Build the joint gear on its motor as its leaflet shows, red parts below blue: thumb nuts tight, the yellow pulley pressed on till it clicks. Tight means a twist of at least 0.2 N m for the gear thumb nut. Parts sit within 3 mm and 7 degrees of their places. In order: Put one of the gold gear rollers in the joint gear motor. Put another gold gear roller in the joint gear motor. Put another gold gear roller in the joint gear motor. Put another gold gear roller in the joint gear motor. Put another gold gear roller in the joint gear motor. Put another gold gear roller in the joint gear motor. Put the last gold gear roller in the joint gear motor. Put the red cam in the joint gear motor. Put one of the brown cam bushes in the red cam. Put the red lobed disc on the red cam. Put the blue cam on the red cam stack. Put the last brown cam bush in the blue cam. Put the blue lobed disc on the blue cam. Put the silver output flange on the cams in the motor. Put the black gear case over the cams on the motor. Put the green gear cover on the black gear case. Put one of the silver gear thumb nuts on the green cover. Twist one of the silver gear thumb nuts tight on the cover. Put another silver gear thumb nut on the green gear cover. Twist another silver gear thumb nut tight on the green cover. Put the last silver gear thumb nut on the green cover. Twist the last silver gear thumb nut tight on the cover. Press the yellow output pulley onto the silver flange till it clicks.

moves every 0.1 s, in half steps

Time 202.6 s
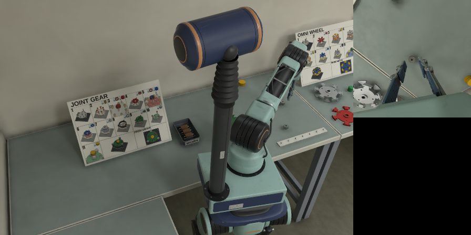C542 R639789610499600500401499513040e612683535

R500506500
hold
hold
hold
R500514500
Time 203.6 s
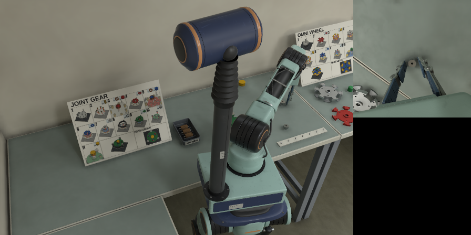C542 R639797610500600500401500513040e612686536

hold
hold
R500500500500498500472
hold
hold
hold
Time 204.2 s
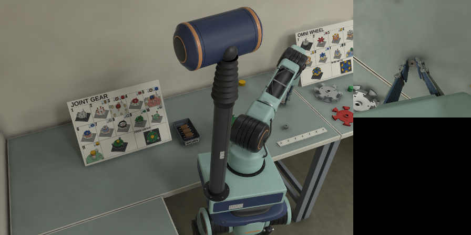C542 R639797610500600500401500512024e612686536

hold
hold
R500486500
R500464500
R495436494500492500500e501454479
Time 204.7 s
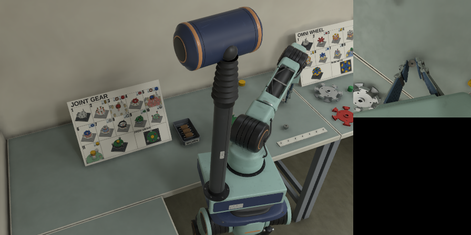C542 R639792610500600500401500512024e612684536

R484412482500480500500e500428467
R472416464499462498500e498416458
R460444448497444500500
R452470441498432501500
R449482438498428501500
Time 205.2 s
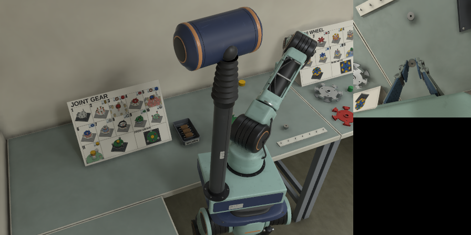C542 R629776598501600501406501465024e612663524

R448488436497428500500
R449490438496428501500
R448490436497428502500
R449490438498428501500
R448490436498428501500e505466454
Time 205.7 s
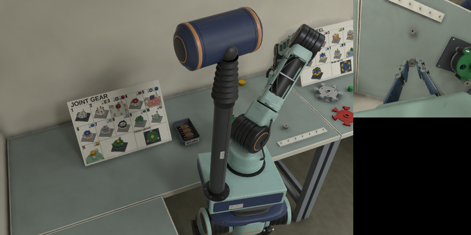C542 R615773581500600501450501414024e611650512

R448490436497428500500e503470455
R451490437498428501500
R449490438498428501500
R449488438498428501500
R448490436497428500500
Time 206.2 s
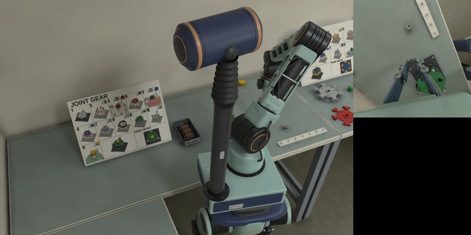C542 R601770564500600501516501401024e610642499

R449490438497430500500
R451492440498430501500
R454496444498436501500
R462504451498444501500e504492476
R469510463498458501500e509500488
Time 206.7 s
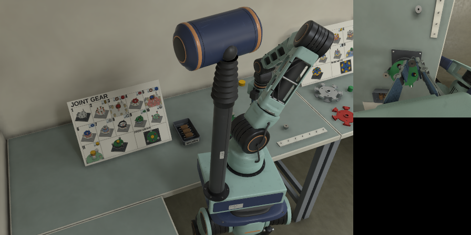C542 R589769548500600501568500427024e607636490

R483518478498476501500
R493516491498490501500
hold
hold
R500500500500500500500
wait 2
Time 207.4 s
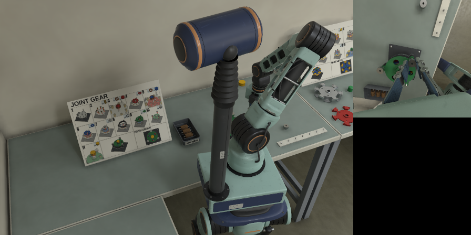C542 R587772547499600500574500432024e609637490

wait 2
R500506503
R500512503
R500514503
R498512501
R500512500
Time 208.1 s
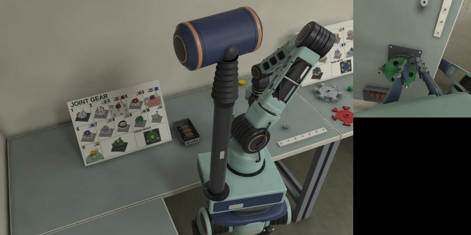C542 R587774547499600500573500432024e610638493

R499512498
hold
R497506500500500500500
hold
hold
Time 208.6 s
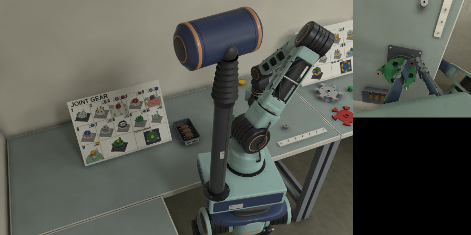C542 R588775547500600500573500432024e609639494

R497500500
R497494500
hold
hold
R497498500500534500500
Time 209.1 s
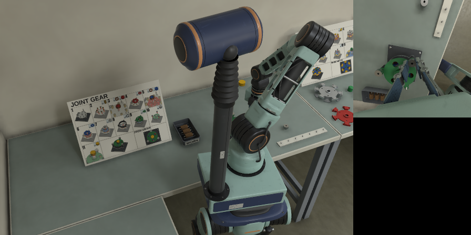C542 R587775547500600500572500430024e609639494

R499502498501572502500
R498504501501598502500
R499502498500608500500
R500500500500614500500
R500500500500614500500
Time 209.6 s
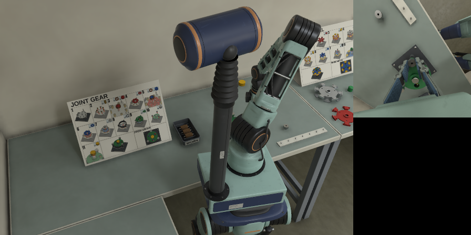C542 R587775547500600500483500401023e599634496

R499500498500614500500e466490511
R499500498500614500500
R499500498500616500500
R498500497500614500500
R498500497501614502500
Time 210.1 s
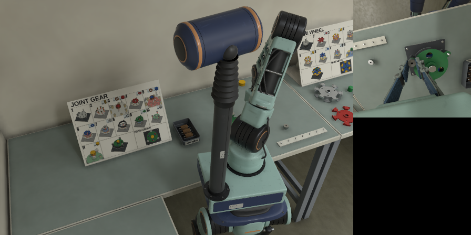C542 R588776547500600500405500468023e590631500

R498500497501612502500
R496500495500614500500
R496500495498616501500
R495500496500612503500
R495500496500612503500
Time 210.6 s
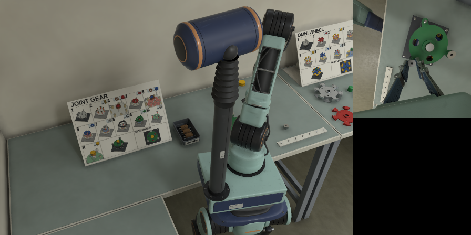C542 R588776547501600500426500568023e581630502

R495500496500614503500e478498504
R493500498500614503500
R493500498501612502500
R493500498501612502500
R492500499501616502500
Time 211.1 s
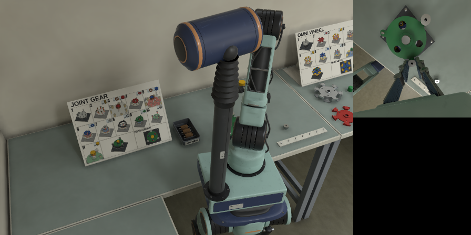C542 R588776547501600500524500597023e573630504

R492500499501616502500
R492498499501614502500
R493498501501610502500e481500505
R493498501501602502500
R493498501501586502500
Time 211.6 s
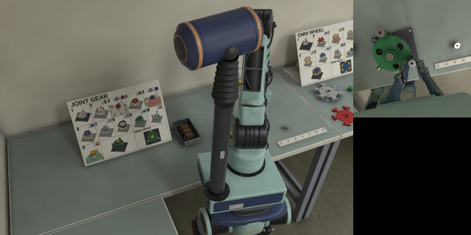C542 R588776547501600500595499531023e567630506

R493498501501550502500
hold
hold
R494498502501498502514
R494498502501498502510
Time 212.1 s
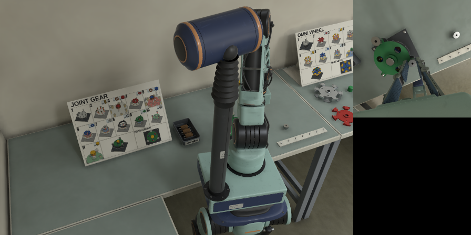C542 R587775547500600500599500516031e565630507

hold
hold
R502502499500494500500
R502502499500464500500
R502500499500430500500
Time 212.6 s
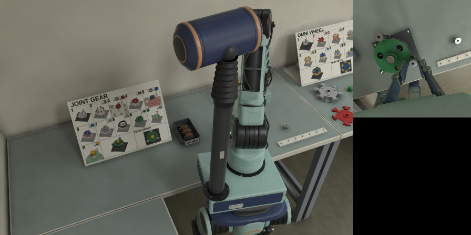C542 R587776547500600500594500534033e566630506

R502498499500406500500
R502500499499392498500
R500500500499386498500
R500500500500386500500
R500500500500386500500
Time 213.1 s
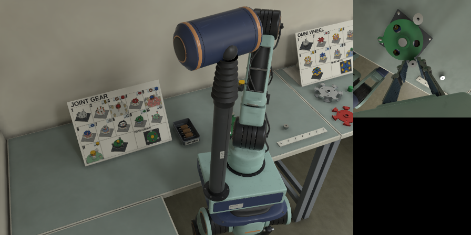C542 R588776547500600500520500598033e572630504

R502500499500384500500
R500500500499386498500e533502490
R500500500499386498500
R501500502500388500500
R500500500498386501500
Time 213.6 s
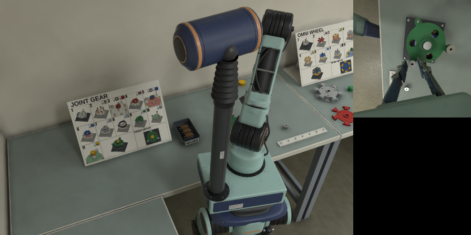C542 R588776547500600500423500564033e580630502

R500500500499384498500
R500500500499386498500
R500500500500386500500
R502500499500386500500
R502500499499386498500e538508491
